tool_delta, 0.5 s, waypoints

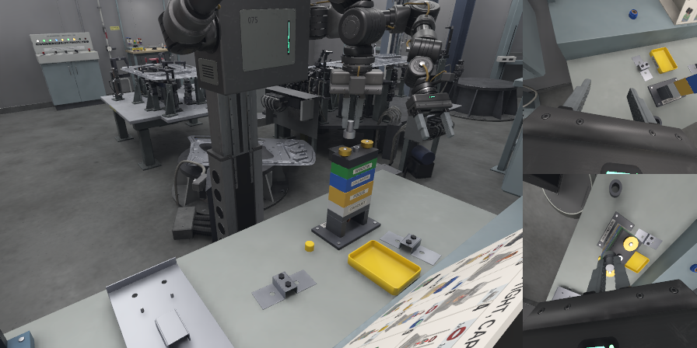R 208 231 724, -1 100 0, 99 1 -17, 15. L 498 310 854, 9 70 -71, -99 0 -13, 66. Base. Camera 528, -1 45 89, 100 2 0

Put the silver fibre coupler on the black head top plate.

R483518511500499500492 L500500500500500500500
